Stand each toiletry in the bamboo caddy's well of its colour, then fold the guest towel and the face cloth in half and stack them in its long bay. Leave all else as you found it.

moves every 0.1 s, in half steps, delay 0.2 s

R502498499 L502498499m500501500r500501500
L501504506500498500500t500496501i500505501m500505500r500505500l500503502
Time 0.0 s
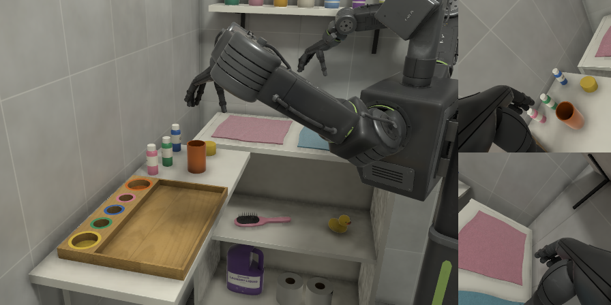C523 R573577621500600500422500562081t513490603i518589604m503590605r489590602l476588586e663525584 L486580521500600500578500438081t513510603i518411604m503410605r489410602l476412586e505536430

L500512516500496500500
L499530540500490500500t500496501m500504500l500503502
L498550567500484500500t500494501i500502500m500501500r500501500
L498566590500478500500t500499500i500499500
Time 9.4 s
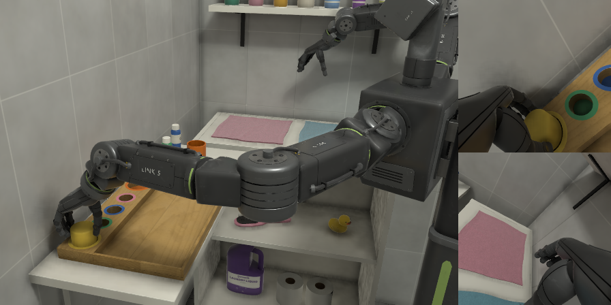C523 R573576621500600500422500562081t513490603i518589604m503590605r489590602l476588586e663525584 L425622438500600500597500476042t513487604i518432605m503432605r490437602l477436592e514573397

L502512499
L503510501
L503510501
hold
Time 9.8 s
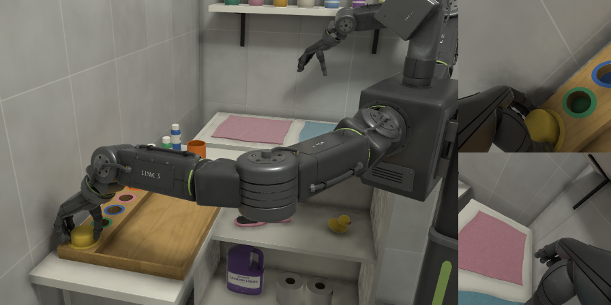C523 R573577621500600500422500562081t513490603i518589604m503590605r489590602l476588586e663525584 L425624438500600500597500476042t513487604i518432605m503432605r490437602l477436592e514574397

hold
hold
Lt501488498i499507499m500504499
Lt500499500i500501500m500501500
L502498499t500501500i500499500m500499500r500499500l500499500
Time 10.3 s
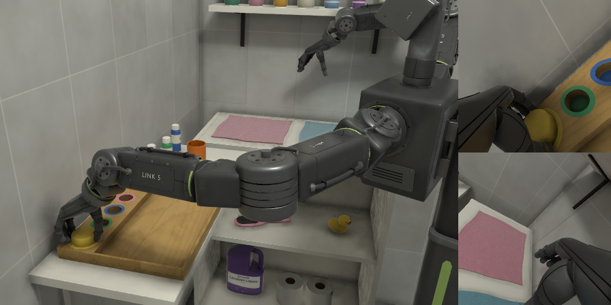C523 R573577621500600500422500562081t513490603i518589604m503590605r489590602l476588586e663525584 L425625438500600500597500476042t513487604i518432605m503432605r490437602l477436592e513574397

L502494499t500501500i500498500m500498500r500498500l500498500
L502482499t500501500i500498500m500497500r500497500l500497500
L505466504t500502500i500497500m500497500r500496500l500496500
L508442521501500502500t500509500i500493500m500493500r500488500l500489499
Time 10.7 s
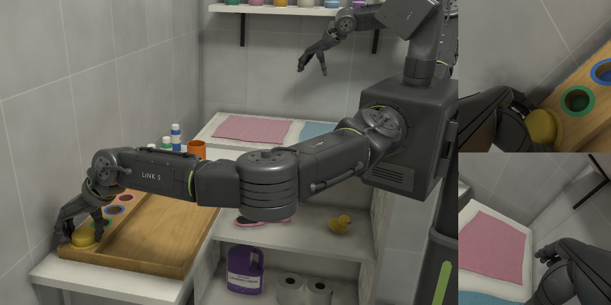C523 R573577621500600500422500562081t513490603i518589604m503590605r489590602l476588586e663525584 L425625438500600500597500476046t513489604i518430605m503431605r490436602l477435592e513574397

L514422546500500504500i500495500l500489499
L519420575m500497500
L527430598500500504500t500502500
L532446614
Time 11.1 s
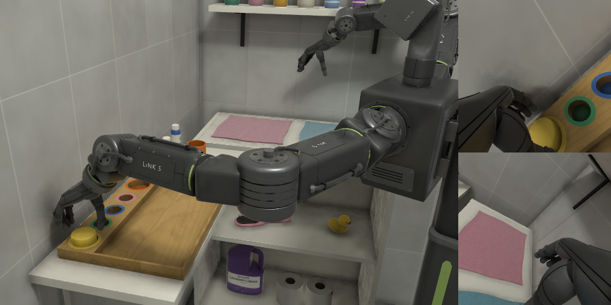C523 R573576620500600500422500562081t513490603i518589604m503590605r489590602l476588586e663525584 L426617441499600500597501476059t513496605i518424605m503424605r490426602l477424591e514573397

L534458622502500503500
L534468626503500505500
L534476626503500505500
L535482628501500506500e464464564
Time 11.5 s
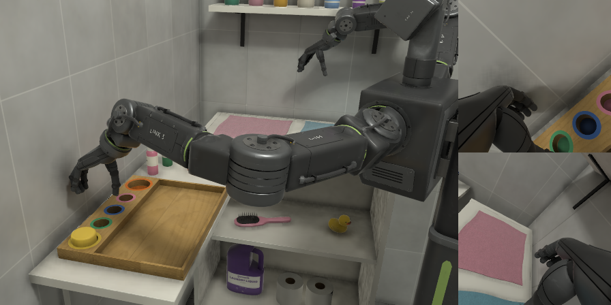C523 R573577621500600500422500562081t513490603i518589604m503590605r489590602l476588586e663525584 L430607459497600500597503476061t513498605i518424605m503424605r490424602l477422591e509569402

L535486628e464464571
L534488629501500506500e464462580
L535492628e468466582
L534494629503502505500e470468590
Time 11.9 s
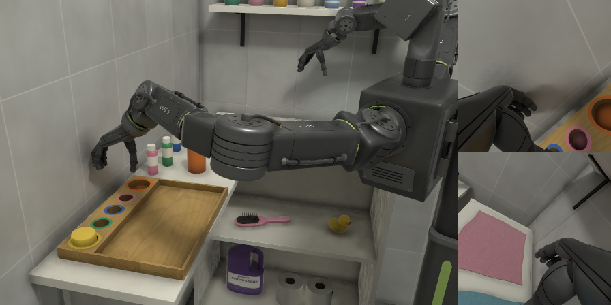C523 R573577621500600500422500562081t513490603i518589604m503590605r489590602l476588586e663525584 L435604481494600501597506476061t513498605i518424605m503424605r490424602l477422591e503563412

L535496628e473472598
L535498628502500503500e477476605
L534498626503500505500e482480609
L533498627
